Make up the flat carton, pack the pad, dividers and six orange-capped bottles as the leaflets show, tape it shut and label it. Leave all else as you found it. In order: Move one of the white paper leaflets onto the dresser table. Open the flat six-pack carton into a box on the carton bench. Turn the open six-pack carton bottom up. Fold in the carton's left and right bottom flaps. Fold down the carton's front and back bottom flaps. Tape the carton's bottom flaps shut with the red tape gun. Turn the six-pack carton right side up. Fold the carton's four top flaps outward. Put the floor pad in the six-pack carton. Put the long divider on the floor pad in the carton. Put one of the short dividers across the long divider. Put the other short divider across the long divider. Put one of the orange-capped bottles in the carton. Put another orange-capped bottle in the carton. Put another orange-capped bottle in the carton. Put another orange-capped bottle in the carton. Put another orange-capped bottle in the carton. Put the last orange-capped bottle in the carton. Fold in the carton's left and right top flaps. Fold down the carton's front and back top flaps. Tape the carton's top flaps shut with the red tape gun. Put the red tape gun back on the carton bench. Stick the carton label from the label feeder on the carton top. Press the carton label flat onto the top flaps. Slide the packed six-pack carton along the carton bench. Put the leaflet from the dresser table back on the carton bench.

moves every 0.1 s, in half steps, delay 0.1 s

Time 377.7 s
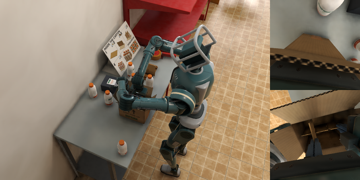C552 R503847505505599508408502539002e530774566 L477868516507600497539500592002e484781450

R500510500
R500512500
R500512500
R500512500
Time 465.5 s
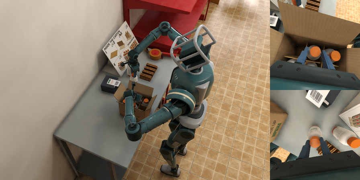C552 R492859575501600499453501588032e550778614 L499858516524582552591500459044e495801414

R501426497 L491436484498500501495
R503414497e516458497 L488428477495500504500
R503408497 L486424471493500505492
R503406497 L478422468491502504500
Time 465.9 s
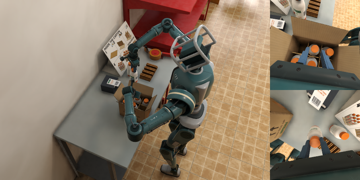C552 R493842574501600499453501588032e554770614 L496843511521584549591501459034e497796410

R503408497e515460494 L468428470491502504493
R500408496 L449448476491500504500
R500408494 L432472483489500505494
R499412481500502500500e504464479 L420494490489500505500
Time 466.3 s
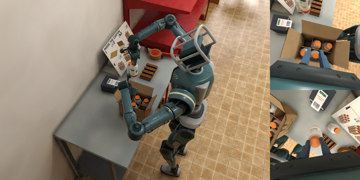C552 R493822573501600499453501588032e557763612 L486831506519588543591501458021e497791411

R496418469 L413504495491500504493e482490529
R495428452500504500500 L412510496493500503500
R495436437500506500500e486466456 L410508497493500505495
R497450425500508500500 L412510496492500506500
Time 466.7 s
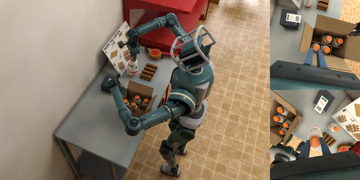C552 R493808566501600499455502589032e556758607 L470832505518591538591500458010e494790416

R494462418501506502500 L414512497492500506500
R490476415500506500500 L420512497492500506500
R487486412500506500500e469486437 L429508497493500503492
R484496407500506500500 L442504496494498502500
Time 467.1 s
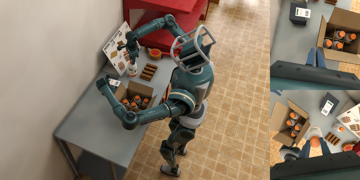C552 R491801548501600499459501591032e551752596 L452834504515593533591501458004e489790425

R484502407 L457504496497498503500
R484516411498504501500e469506433 L477502497497500503500
R482530421498504501500
R485554443500504500500
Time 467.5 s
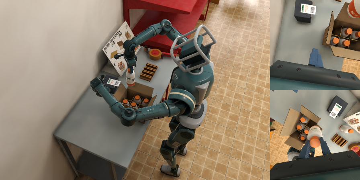C552 R487805527501600499463502593032e542753578 L445835503514594530591500458000e487789431

R489572463500504500500
R493580479e481526491
R495572489
R498558496
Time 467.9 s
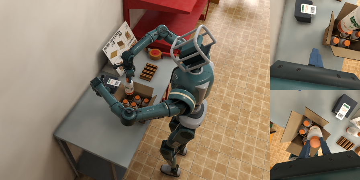C552 R485820521501600499464502593032e537759575 L445835503513594530591501458000e487789431

R501544502
R499524503
hold
R500498500 L500500500
